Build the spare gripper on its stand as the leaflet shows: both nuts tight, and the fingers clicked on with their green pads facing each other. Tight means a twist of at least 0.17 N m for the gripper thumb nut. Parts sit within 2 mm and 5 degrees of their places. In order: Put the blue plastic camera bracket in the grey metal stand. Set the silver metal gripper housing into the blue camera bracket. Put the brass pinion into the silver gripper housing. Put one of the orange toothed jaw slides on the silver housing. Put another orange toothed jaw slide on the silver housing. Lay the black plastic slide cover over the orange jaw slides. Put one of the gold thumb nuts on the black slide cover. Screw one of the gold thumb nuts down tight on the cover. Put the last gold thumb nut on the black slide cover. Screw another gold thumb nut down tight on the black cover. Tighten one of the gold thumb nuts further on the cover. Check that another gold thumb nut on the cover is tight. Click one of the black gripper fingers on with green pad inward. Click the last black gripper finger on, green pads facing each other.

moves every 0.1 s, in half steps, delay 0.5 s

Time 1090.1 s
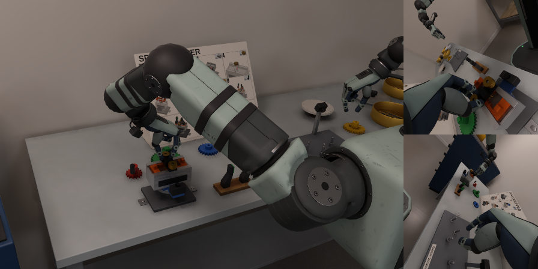C531 R620630513500600500400500496010t512523604i512556605m505537562r492534555e695572471 L489651472500600500407500463010t518474604i521452606m505449605r491463547e494568411

Lt488475488m499513494
hold
Lt493480492i499512495m500510496
L498498503502496501500t496493498i500504499m500504499
L498498503502492501500t500501500i500499500m501500500
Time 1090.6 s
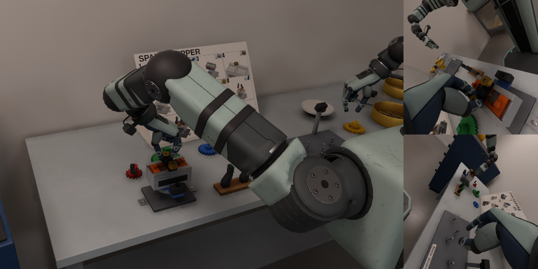C531 R620630513500600500400500496010t512523604i512556605m505537562r492534555e694572471 L489651472501600499402500479011t518473604i518451606m505449605r491463547e494572413

L496498502502488501500m500499500
L497498501500486500500t499501500
L498498499500484500500i500500499m500499500
L498498499500476500500t498503499i499499499m500498499
L500498500500444500500t496506500i499492499m500493499r500501502
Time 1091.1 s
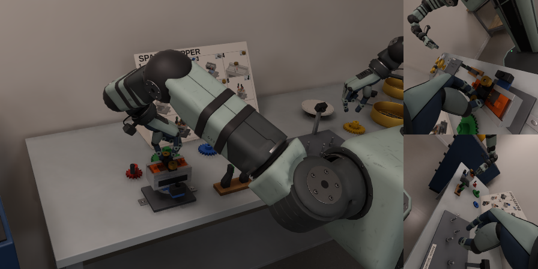C531 R620630513500600500400500496010t512523604i512556605m505537562r492534555e694572471 L489650472500600500402500478012t519474604i518450606m505448606r491463547e494571413

L500498500500414500500t494508500i500491499m500493499r500502505e504452451
L501498498500400500500t494506500i502493499m500496500r500502505
L500498496500404500500t497501500i502498500r500502505
L499500497500438500500r500501504
Lt500498500
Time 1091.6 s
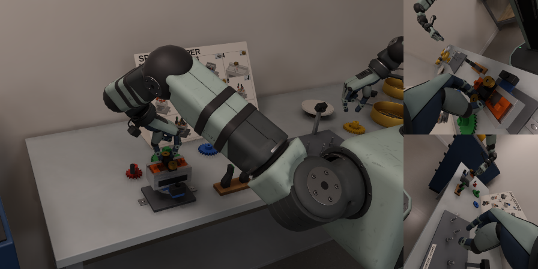C531 R619630513500600500400500496010t512523604i512556605m505537562r492534555e695572471 L489650473500600500412500453021t518478604i517445605m506444605r491464547e494566409

Lt500498500i501501500r500500502
hold
Lt500498500
Lt500499500
Lt500497500i500502500m500503500
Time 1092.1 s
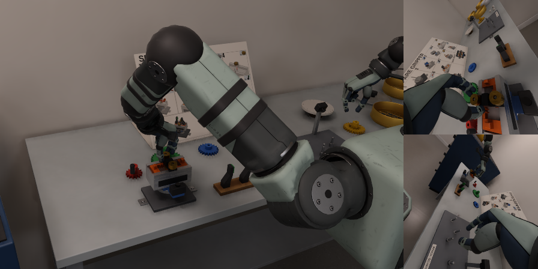C531 R620630513500600500400500496010t512523604i512556605m505537562r492534555e695572471 L489650472500600500457500410030t513483604i519439605m506440605r492466554e496557400

Lt500496500i500504500m500505500
L501498498t500496500
Lt500496500i500504500m500505500
Lt500501500i500504500m500505500
Li500504500m500505500
